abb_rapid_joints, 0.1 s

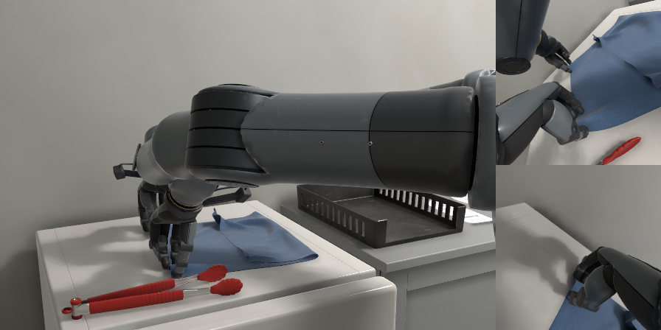R joints 73 31 -77 39 51 -68 83, 791 -302 866, -1 -1 -100, 65 -76 0, 27, tips 17 25 123, 25 68 124, 6 69 124, -13 40 66. L joints 90 21 -93 57 -96 38 -161, 643 -134 868, 9 7 -99, -75 66 -2, 23, tips 16 -26 124, 25 -66 125, 6 -66 125, -13 -40 67. Torso joints 611. Camera 176 709 1257, 35 -91 -21, -93 -36 -2
T_ROB_R: MoveAbsJ [73.2,31.0,-77.2,38.5,51.1,-67.5,82.8], vmax, fine, tool0;
T_ROB_R: g_MoveTo 26.9;
T_ROB_R: Set_thumb [17.0,25.1,123.0];
T_ROB_R: Set_index [25.5,68.3,124.4];
T_ROB_R: Set_middle [5.6,68.6,124.0];
T_ROB_R: Set_ring [-13.1,40.5,66.5];
T_ROB_L: MoveAbsJ [89.6,20.8,-92.7,56.8,-96.4,38.0,-161.4], vmax, fine, tool0;
T_ROB_L: g_MoveTo 22.8;
T_ROB_L: Set_thumb [16.3,-26.4,124.0];
T_ROB_L: Set_index [25.2,-65.5,125.1];
T_ROB_L: Set_middle [5.6,-66.0,124.5];
T_ROB_L: Set_ring [-13.1,-40.0,66.6];
Set_torso [610.7];

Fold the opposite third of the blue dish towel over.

T_ROB_R: MoveAbsJ [72.9,31.6,-77.1,40.1,50.7,-68.1,83.5], vmax, fine, tool0;
T_ROB_R: g_MoveTo 21.5;
T_ROB_R: Set_thumb [16.9,26.5,123.0];
T_ROB_R: Set_index [25.5,64.3,124.4];
T_ROB_R: Set_middle [5.6,64.6,124.0];
T_ROB_R: Set_ring [-13.3,40.8,67.1];
T_ROB_L: MoveAbsJ [89.1,20.5,-92.2,55.9,-95.9,37.5,-162.4], vmax, fine, tool0;
T_ROB_L: g_MoveTo 12.1;
T_ROB_L: Set_thumb [16.3,-32.4,124.0];
T_ROB_L: Set_index [24.2,-58.5,125.1];
T_ROB_L: Set_middle [5.6,-61.0,124.5];
T_ROB_L: Set_ring [-13.2,-40.0,66.3];
